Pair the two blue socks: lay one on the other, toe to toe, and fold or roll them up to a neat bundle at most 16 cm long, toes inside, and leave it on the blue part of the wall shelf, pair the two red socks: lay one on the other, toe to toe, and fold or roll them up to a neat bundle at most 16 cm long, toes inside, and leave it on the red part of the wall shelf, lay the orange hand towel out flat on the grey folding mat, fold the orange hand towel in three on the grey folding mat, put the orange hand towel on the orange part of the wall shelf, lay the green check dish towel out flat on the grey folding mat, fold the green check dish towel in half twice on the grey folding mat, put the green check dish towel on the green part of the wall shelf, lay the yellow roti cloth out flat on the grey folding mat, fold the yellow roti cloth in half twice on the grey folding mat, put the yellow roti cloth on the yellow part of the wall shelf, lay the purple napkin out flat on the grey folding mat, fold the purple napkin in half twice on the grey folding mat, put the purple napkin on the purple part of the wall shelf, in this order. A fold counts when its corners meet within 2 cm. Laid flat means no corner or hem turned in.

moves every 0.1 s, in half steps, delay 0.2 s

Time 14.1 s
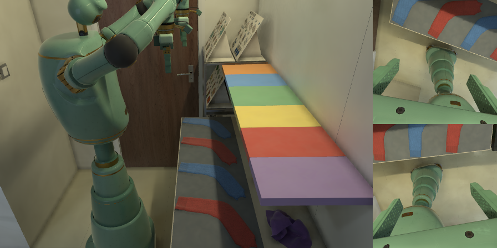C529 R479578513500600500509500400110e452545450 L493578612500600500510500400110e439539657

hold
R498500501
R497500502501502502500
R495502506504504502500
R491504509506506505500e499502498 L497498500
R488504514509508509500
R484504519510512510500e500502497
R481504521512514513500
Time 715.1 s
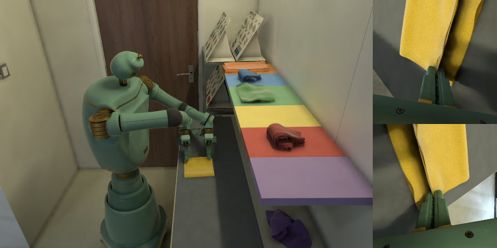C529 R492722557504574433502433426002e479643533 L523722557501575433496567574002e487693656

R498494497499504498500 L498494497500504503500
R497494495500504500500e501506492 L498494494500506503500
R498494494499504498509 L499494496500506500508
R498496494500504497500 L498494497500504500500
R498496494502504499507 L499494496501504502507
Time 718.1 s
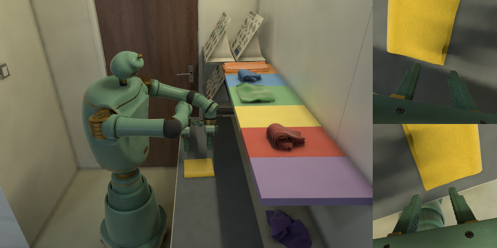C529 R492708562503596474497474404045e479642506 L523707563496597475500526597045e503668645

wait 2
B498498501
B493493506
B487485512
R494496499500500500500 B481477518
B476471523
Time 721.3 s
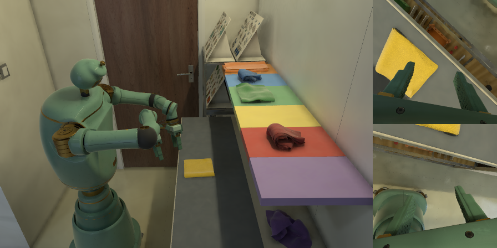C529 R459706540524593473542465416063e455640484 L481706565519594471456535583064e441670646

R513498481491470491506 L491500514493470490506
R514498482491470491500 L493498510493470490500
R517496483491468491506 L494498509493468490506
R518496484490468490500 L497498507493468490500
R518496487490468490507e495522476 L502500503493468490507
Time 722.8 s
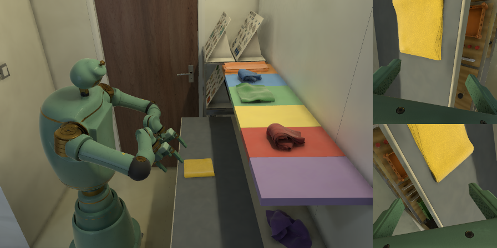C529 R479713530564577492576436486105e448663462 L483714563562578492423563513105e438685637

R532552507498488497500 L520548493498490497500
R523552505500490497500 L515550497498490497500
R511550502500492497500 L506550498
R502546499 L500546500
R498528501 L498526501500500500500
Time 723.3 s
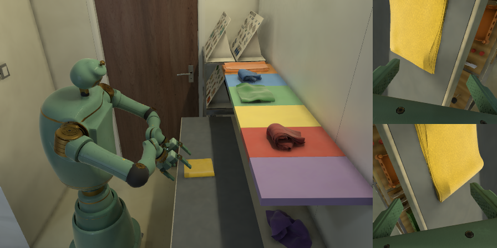C529 R488728531567574498574433498109e446670462 L488728561566575499425566501109e436690632

L500506500
hold
hold
R500502500 L500502500
R499506498 L500506500
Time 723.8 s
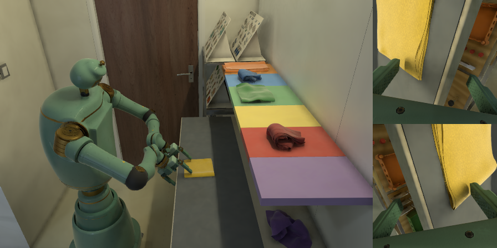C529 R488732531567574499574433498109e445672463 L488732561566575499425566501109e435691632

R497508500 L500508500
R498508501 L500508500
R498508501 L500508500
R498506501 L497508500
R498504501 L497504500
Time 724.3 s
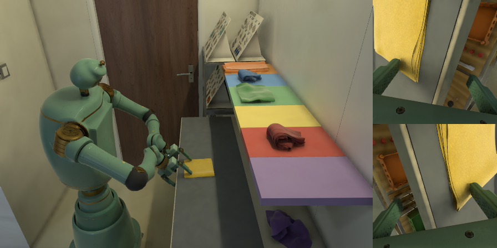C529 R488734531567574499574433498109e445673463 L489734561566575499425566501109e435692632

hold
hold
R490500500 L493502500
R480500500 L483500500
R476500500 L476500500
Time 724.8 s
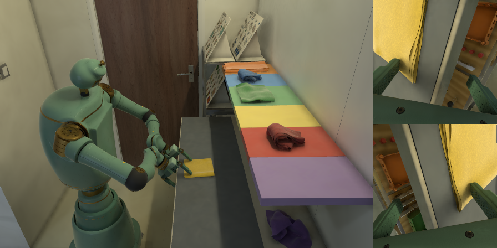C529 R487735531568574499574432498109e444673463 L488735561567574499426567501110e434692632

R477500502 L476500500500500500500
R477500502 L473500500
R473500500 L470500499
R473500500 L472500498
R473502500 L473500500e497506502
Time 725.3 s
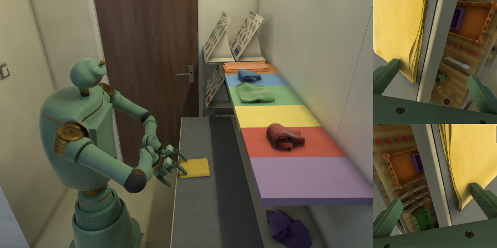C529 R480735532567574499574432498109e443676462 L481735561567574498426567501109e431695633

R476500500 L474500501
R476498500e500502500 L477500502
R476500500 L478500501
R481502501 L480502500
R488502501 L489502498
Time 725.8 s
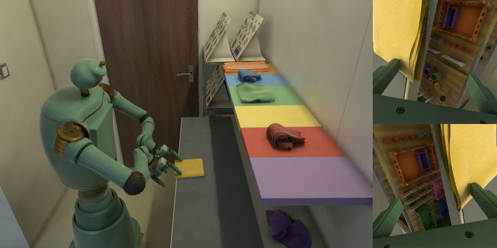C529 R473734532567574499574433498109e442678462 L474735561567574499426567501109e429697634

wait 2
R500500500
R500500500500500500500 L500500500500500500500
R503498500500500493500 L502498499500500493500
R506494498500500483494 L504496499501500484494
R509492499500500480500 L507492500500500480500
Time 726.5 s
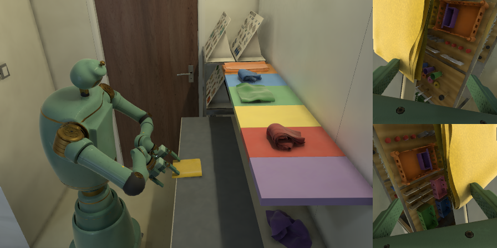C529 R472735532568573499573432498109e442679463 L473735561568573499427568501109e428698634

R507494500499500478500 L507492500499500478500
R507494500499500478500 L508494501499500478500
R507490500499500478494 L508494501499500478494
R507490500499500478500 L509490499499500478500
R507488500499500478494e497506507 L510488497499500478494
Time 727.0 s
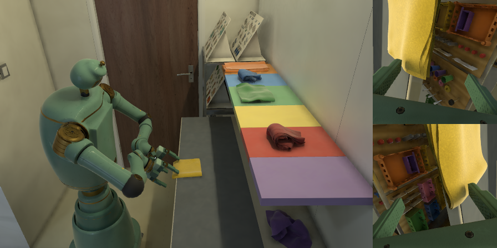C529 R474733531581558498558419499097e440683463 L475733561581559499441581501097e427699634

R510488500501500477500 L510490497499500478500
R512488499501500477494 L512490499500500476494
R510490497499500478500 L509488499501500477500
R510490497498500477494 L509488499499500478494e506498495
R510490500500500476500 L508488501499502478500
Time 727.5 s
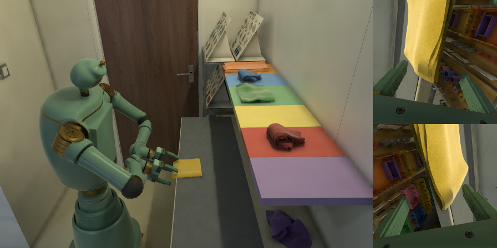C529 R477730531592538498538408499085e439685465 L478730561592538499462592500085e427699633

R508490501499500478494 L510488503499500478494
R504492502500500483500 L506492501500500483500
R500496500500500490494 L500494500501500487494
R499496498499500491500 L498494501500500490500
R502494499499500491494e502500506 L500496500500500493494
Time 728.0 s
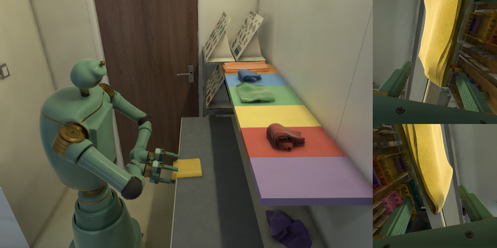C529 R479728531598522498522402499067e437688467 L480728561597523498477597500067e427700632

R504496499501500494500 L503498500499500496500
R507498500502500499494 L507498500499500498494
R506498501 L504498499500500500500
R503498500500500500494 L500498500500500500494
hold
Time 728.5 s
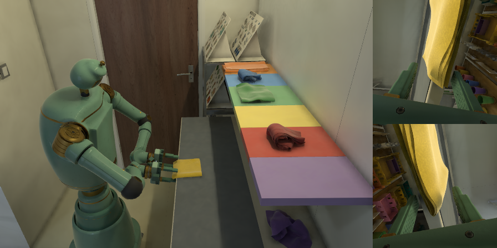C529 R481727531598517498517401499055e438688467 L481727561598518498482598500055e427699632

R502494499499500498494 L500500500500500500494
R500492500 L499500498
R500488500500500497494 L499498498
L498498501500500500497
R501484502
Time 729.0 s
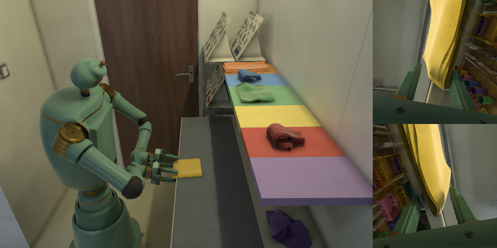C529 R480729531598520498520402499043e438688467 L481727561598518498482598500043e427700632

hold
R500484500500500493494 L500498500500500500495
L497496500
R501482502500500493495
hold
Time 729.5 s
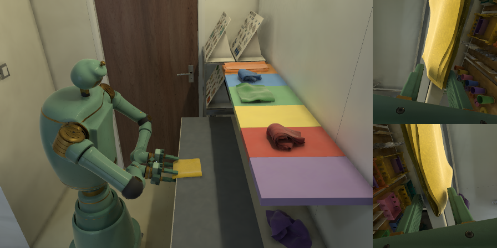C529 R480729531598520498520402499041e438688467 L481727561598519498481598500036e427700632

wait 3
R501480502499500491506
hold
hold
R501480502500500493504 L500498500500500497495
L498496501
R501478502500500490504
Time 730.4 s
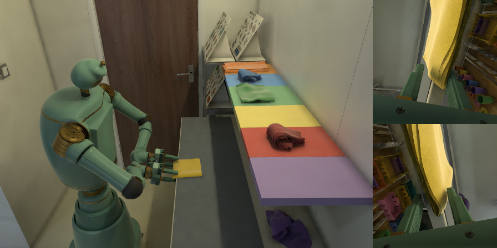C529 R480729531598521498521402499038e438688467 L481727561598518498482598500031e427700632

L500494500
R501476502
hold
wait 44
R501476502500500490504 L500494500499500498494
R498474501
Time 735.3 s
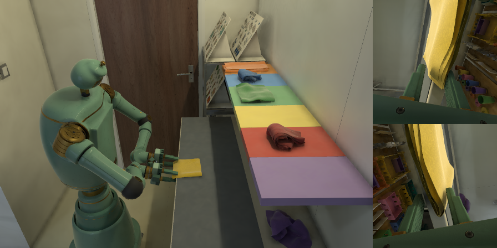C529 R480730531598521498521402499036e438688467 L481727561598518498482598500031e427700632

R498472501500500490504
hold
hold
hold
hold
hold
